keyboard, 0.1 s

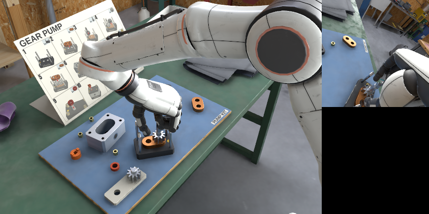R -7 614 636, 1 100 0, 98 -1 22, 30, tips 21 31 177, 21 102 178, 9 61 103, -14 58 90, -31 56 83. Base. Camera 708, 0 64 77, 100 0 0

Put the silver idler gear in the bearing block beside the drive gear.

> ring 0 0 1
